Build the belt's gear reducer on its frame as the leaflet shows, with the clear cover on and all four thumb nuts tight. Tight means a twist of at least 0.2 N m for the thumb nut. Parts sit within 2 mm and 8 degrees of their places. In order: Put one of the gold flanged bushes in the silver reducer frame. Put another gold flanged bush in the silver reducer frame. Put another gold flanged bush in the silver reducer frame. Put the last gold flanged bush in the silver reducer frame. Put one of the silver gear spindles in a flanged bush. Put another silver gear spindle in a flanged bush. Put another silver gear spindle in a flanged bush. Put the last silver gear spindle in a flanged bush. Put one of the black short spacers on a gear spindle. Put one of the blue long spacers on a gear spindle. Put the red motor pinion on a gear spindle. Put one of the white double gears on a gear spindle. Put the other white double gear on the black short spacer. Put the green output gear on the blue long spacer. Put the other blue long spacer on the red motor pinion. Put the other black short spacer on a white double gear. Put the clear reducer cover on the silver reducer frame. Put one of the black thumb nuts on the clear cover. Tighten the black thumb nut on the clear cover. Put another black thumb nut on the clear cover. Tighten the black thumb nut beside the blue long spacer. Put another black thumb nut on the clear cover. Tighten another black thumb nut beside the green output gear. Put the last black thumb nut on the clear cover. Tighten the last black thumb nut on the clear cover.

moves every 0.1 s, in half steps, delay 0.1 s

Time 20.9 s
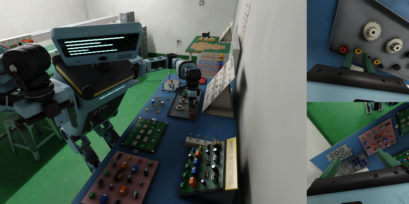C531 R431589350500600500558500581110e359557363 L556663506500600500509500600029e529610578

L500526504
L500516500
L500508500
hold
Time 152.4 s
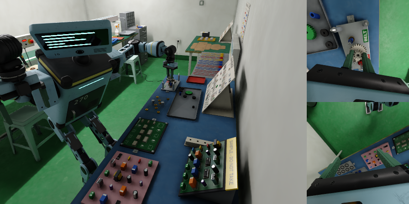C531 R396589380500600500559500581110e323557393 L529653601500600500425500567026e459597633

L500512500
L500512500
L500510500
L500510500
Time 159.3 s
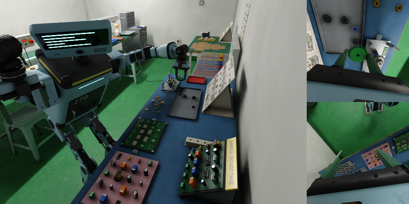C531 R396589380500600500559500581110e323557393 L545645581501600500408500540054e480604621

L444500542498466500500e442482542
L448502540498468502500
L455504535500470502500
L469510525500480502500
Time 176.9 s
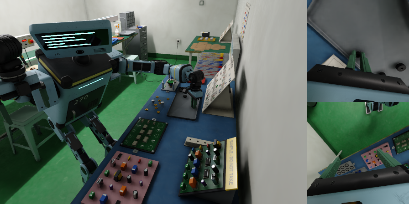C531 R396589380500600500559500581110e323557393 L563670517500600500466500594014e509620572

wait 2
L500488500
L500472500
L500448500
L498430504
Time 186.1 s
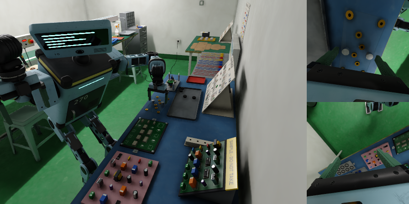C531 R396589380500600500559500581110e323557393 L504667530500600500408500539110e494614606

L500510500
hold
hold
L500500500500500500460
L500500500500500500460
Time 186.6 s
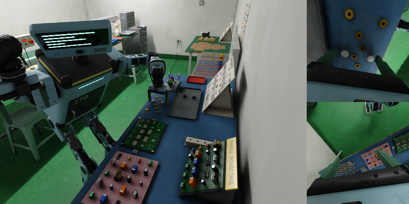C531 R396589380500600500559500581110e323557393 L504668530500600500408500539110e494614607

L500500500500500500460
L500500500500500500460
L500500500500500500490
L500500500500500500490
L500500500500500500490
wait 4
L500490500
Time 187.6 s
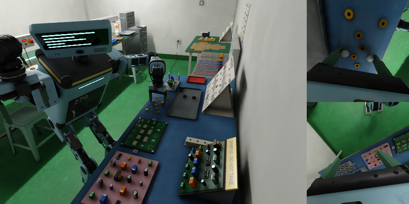C531 R396589380500600500559500581110e323557393 L504668530500600500408500539093e494614606

L500476500
L500454500
L500432500
L500414500
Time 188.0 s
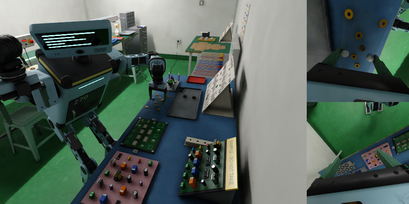C531 R396589380500600500559500581110e323557393 L504659530500600500408500539093e494612606

L503406506
L513420531
L524444560500498500500
L531470581
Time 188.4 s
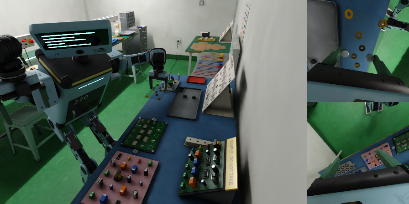C531 R396589380500600500559500581110e323557393 L507642537500600500408500539093e492607610

L536490593500498500500
L538498596
L538500594500496498500
L536500595e440486545
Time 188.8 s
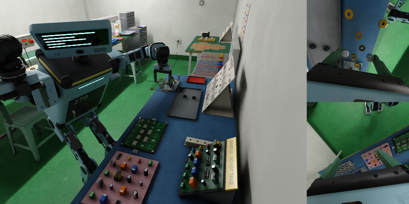C531 R396589380500600500559500581110e323557393 L515641558500600499407500537093e477602623

L536498597502496500500e447488534
L538498596e455488527
L538500594500498500500e462490520
L538498594500496500500
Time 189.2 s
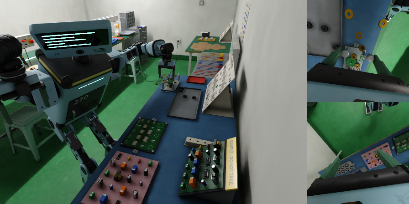C531 R396588380500600500559500581110e323557393 L523641579500600499406500535093e466599630

L536498595
L536500591502498498500
L533502581502498498500
L524510560500498500500
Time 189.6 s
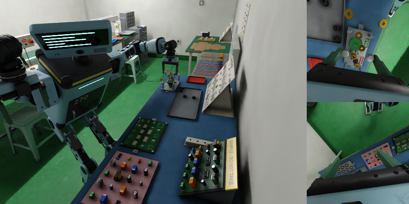C531 R396589380500600500559500581110e323557393 L530641599500600500406500534093e461598632

L516516540500498500500
L508514519
L503510506
hold
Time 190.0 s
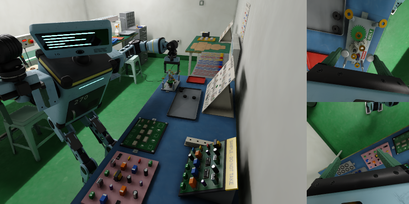C531 R396589380500600500559500581110e323557393 L532644605500600500406500533093e461597632

hold
hold
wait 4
L500502500
L500506500
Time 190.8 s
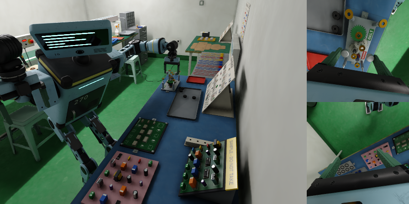C531 R396589380500600500559500581110e323557393 L532645605500600500406500533093e461597632

L500510500e502506500
L500510500e502506500
L500508498e502504500
L500508500
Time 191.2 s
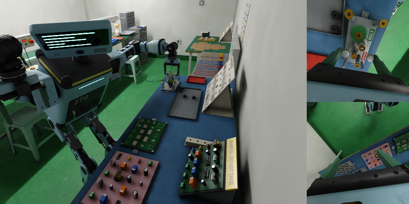C531 R396588380500600500559500581110e323557393 L532647605500600500405500533093e461598632

L500508500
L500510500
L500510500
L500508500
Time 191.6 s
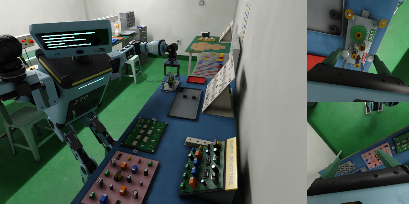C531 R396589380500600500559500581110e323557393 L532650605500600500405500533093e461598632

L500508498
L500508498
L500508500
L500506500
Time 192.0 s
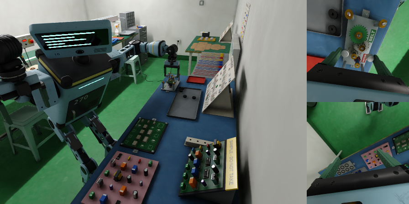C531 R396589380500600500559500581110e323557393 L532652604500600500405500533093e461598632

hold
hold
L500504500500500500514
L500504500500500500508
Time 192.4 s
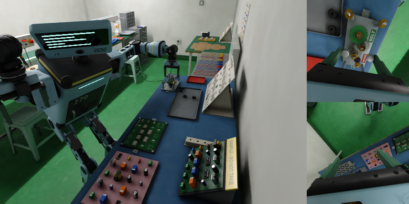C531 R396589380500600500559500581110e323557393 L532652604500600500405500533095e461598632

hold
hold
L500498500
hold
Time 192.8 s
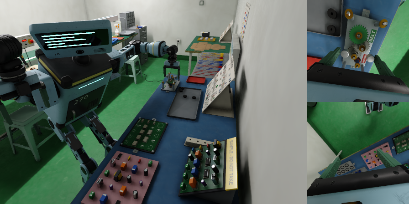C531 R396589380500600500559500581110e323557393 L532652604500600500405500533101e461598632

L500494500
L500486500
L504470496
L510454485500502500500
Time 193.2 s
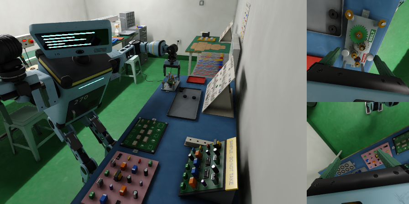C531 R396589380500600500559500581110e323557393 L533649604500600500405500533101e461598632

L522456463500510500500
L538474438500522500500
L550490420500528500490
L555498414500528500500
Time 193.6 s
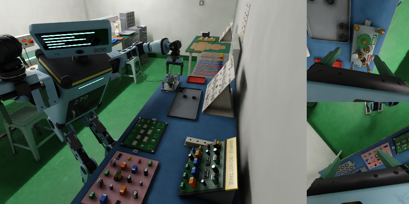C531 R396589380500600500559500581110e323557393 L540642592500600499411500546095e473601626

L555500414500528500467
L553500414500528498500
L553500414500530498460
L555500414500530498472e567516427
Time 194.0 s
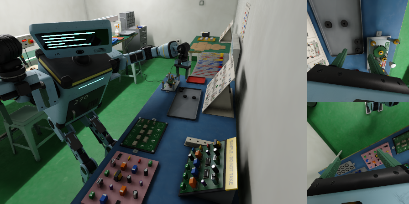C531 R396589380500600500559500581110e323557393 L552642573500600499423500564048e489607612

L555500412502528500500
L555498412502528498500
L550512418500526498500
L545530429500524498500
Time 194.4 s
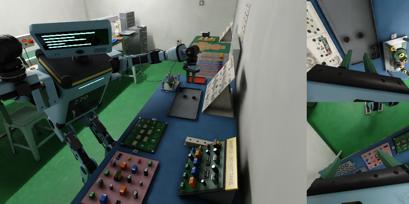C531 R396589380500600500559500581110e323557393 L564643554500600500438500579035e502609594

L533552448500518500500
L517568472
L507570491
L502558500500500498500
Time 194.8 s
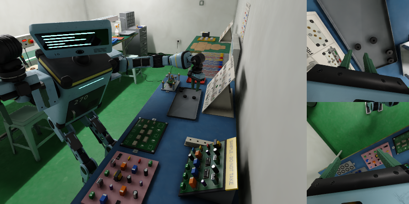C531 R396589380500600500559500581110e323557393 L569656547499600500445500583035e505614587

L500540500
L500522500
L500510500
hold
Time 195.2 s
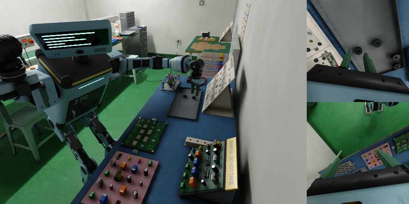C531 R396589380500600500559500581110e323557393 L569662547500600500445500583035e505616588

hold
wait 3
L498506502
L498512502
L498522502498498500500
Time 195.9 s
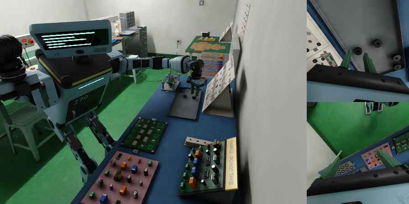C531 R396589380500600500559500581110e323557393 L569663547500600500445500583035e504616588

L498528502
L500524502
L500516500
L500508500
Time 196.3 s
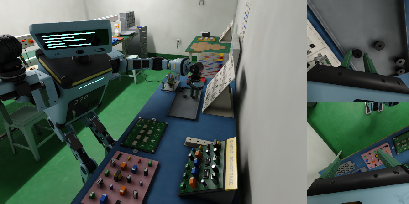C531 R396589380500600500559500581110e323557393 L569668547500600499444501583035e504618589

hold
L500500500
L500500500500500500465
hold
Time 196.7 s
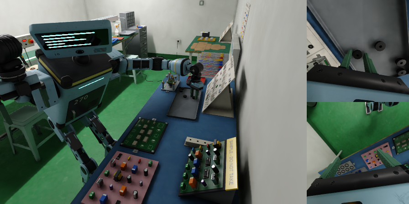C531 R396589380500600500559500581110e323557393 L569669547500600499444501583026e504618589

hold
hold
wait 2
L500490500
L500476500
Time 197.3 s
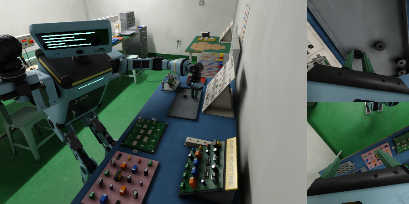C531 R396589380500600500559500581110e323557393 L569668547500600499444501583025e504618589

L500454500
L500434500
L496414504
L489406509
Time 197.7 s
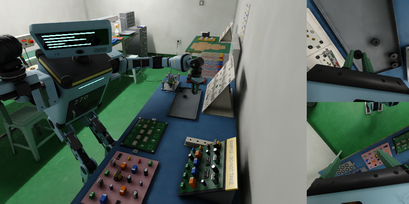C531 R396589380500600500559500581110e323557393 L569654548500600499444501583025e504613589

L471420529502502500500
L451444549502504500500
L435472565500506500500
L425494570498506502500
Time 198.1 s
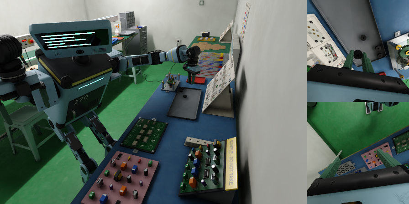C531 R396589380500600500559500581110e323557393 L559641557501600500446501584025e499609600

L423502573500506502500
L423502573500506502500
L425504570498506502500
L432510564498504502500
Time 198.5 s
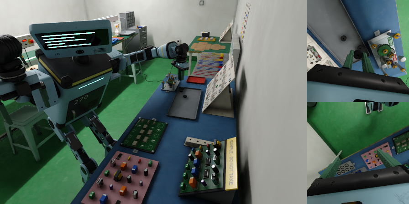C531 R396589380500600500559500581110e323557393 L542641572501600500450501587025e483604619

L453520545500502502500
L473530527500502502500e463492528
L489526511
L498514502
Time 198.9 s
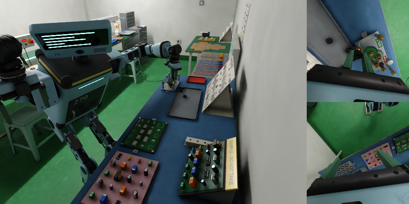C531 R396589380500600500559500581110e323557393 L535646579500600499452501587025e474602625

L500506500
hold
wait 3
L498502500
L498506500
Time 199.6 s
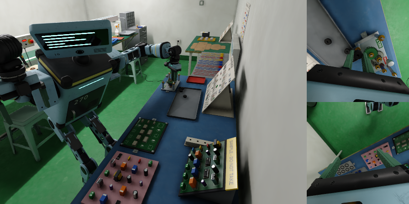C531 R396589380500600500559500581110e323557393 L535647579500600499451500587025e474601625

L498508500
L498510500
L498510500
L500510500
